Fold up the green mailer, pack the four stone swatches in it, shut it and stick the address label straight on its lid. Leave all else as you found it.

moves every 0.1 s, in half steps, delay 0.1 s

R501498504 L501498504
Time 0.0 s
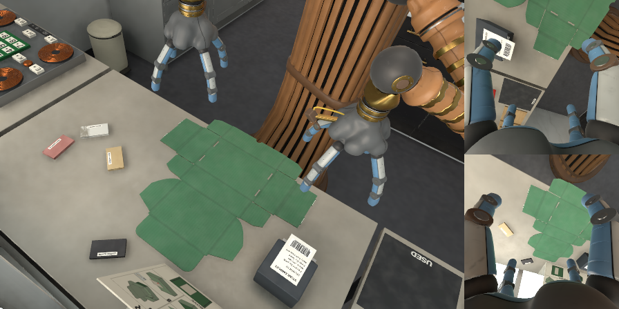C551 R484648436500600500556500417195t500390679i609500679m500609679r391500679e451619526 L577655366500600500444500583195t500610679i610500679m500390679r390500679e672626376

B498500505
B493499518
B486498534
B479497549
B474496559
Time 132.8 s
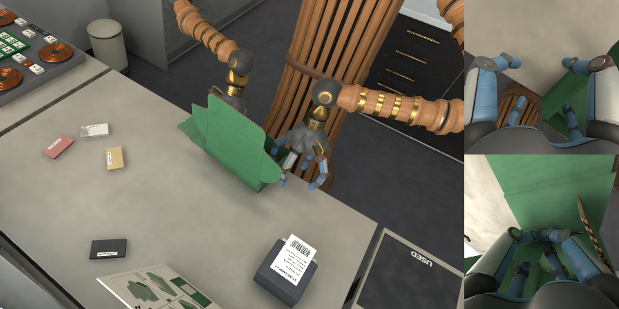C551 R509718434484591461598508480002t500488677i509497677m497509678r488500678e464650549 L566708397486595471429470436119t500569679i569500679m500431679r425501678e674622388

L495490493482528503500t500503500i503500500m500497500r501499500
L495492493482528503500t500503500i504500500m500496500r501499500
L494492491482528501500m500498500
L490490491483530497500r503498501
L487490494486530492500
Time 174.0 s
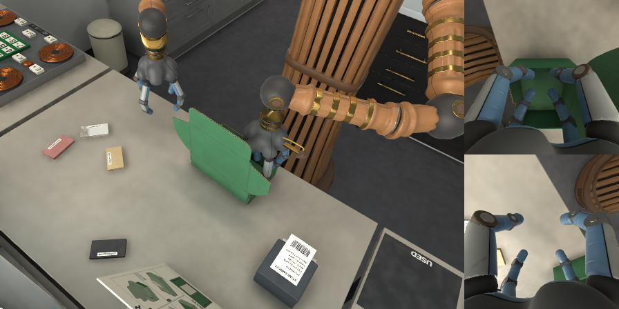C551 R455699463500600500588500453105t500438679i562500679m500562679r438500679e448621568 L539696395501600499510499401052t500537681i534500678m500466678r466500678e643629389

L572458469t500498499
L588470457t500497498i500500501e578484493
L597478451i500499500e589486497
L599484452i499500500e588490503
L600486456e587490507
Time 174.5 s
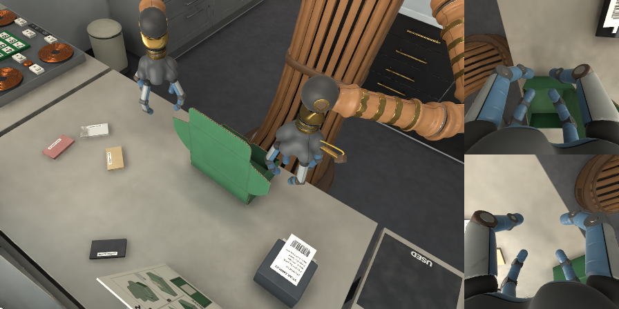C551 R456699463500600500588500453105t500438679i562500679m500562679r438500679e448621567 L562688383500600500510500401050t500535679i535500679m500466678r466500679e667626388

L598486459e585488512
L596486457e578488515
L588486458e569486514
L572490467
L551492479
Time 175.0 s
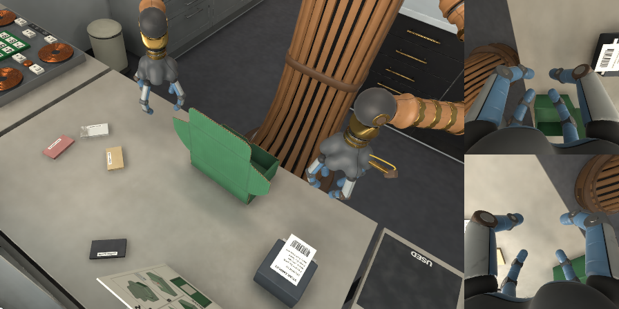C551 R456699463500600500588500453105t500438679i562500679m500562679r438500679e448622567 L587684372500600500510500401050t500535679i534500679m500466678r466500679e689623393

L527494491
hold
L500498502
hold
hold
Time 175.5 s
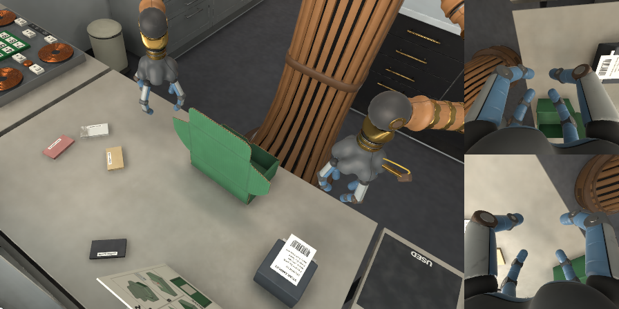C551 R455699463500600500588500453105t500438679i562500679m500562679r438500679e448621567 L590683371500600500510500401050t500535679i534500679m500466678r466500679e692622393

hold
R528498483500484500500t500506500i495500500m500494500r506500500
R556496462500470500500t500511500i489500500m500489500r511500500
R576492446500466500500t500512500i488500500m500488500r512500500 L502500502
R583486441500466500500t500512500i488500500m500488500r512500500e498490419
R585484439500468500500t500512500i488500500m500488500r512500500
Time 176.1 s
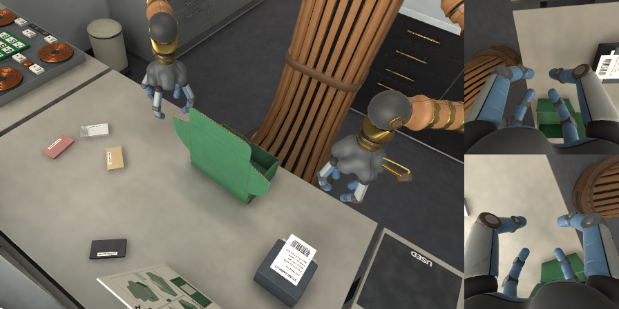C551 R468698454500600500596500473083t500449679i552500679m500552679r448500679e448620554 L590684371500600500510500401050t500535679i534500679m500466678r466500679e692622393

R581486437500472500500t500504500i496500500m500497500r503500500
R581488437500474500500t500506498i491500497m500490497r510500497
R581488439500476500500t500502500i498500500m500497500r503500500e517494408
R578490436498478500500t500503500i496500500m500496500r504500500e521494409
R574492435498480500500e525496410
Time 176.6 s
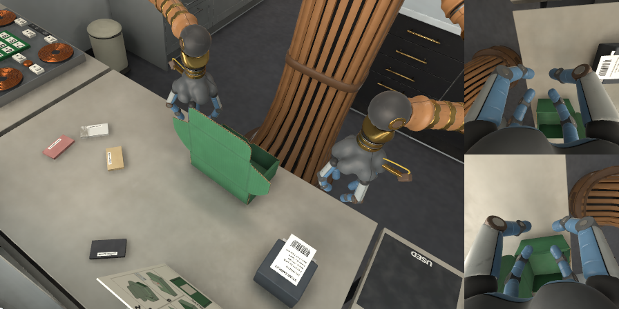C551 R490694436500600501600500498062t500459678i542500678m500541678r459500678e452619530 L590684371500600500510500401050t500535679i534500679m500466678r466500679e692622393

R563500442498484498500t500506498i492500497m500491497r509500497e527498420
R551508453498488498500t500501500i499500500m500499500r501500500e526502437
R530518473498492500500t500503499i495500499m500495499r505500499e520510462
R510524490t500498501i503500502m500504502r496500502
R502522498t500498501
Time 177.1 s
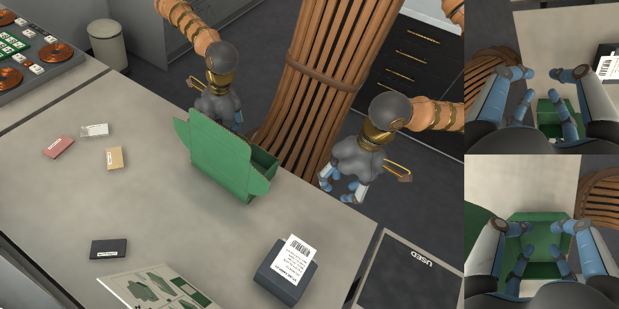C551 R504697423499600501599501511054t500462678i537500677m500536678r464500678e457619516 L590684371500600500510500401050t500535679i534500679m500466678r466500679e692622393

R500520500
R500516500
R502522500500500498500t500498501
R502526500
R502528500t500497502i502499502
